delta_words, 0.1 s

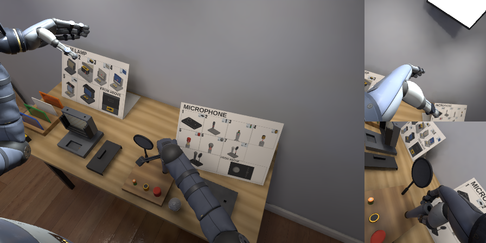R -65 827 466, 1 100 2, -26 -2 97, 26, tips 15 25 124, 25 64 125, 6 67 125, -10 40 58, -21 41 53. L -297 384 600, 90 43 0, -7 13 -99, 96, tips 15 12 123, 21 -106 124, 4 -106 125, -13 -107 122, -28 -104 102. Camera 1776, 1 78 62, 100 -1 0

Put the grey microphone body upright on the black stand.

R right 23 up 18 near 13 tipaway 3 ccw 13 close 16t506544479i496479492m499475488r499501499l500500499 L right 1 near 1 tipaway 0
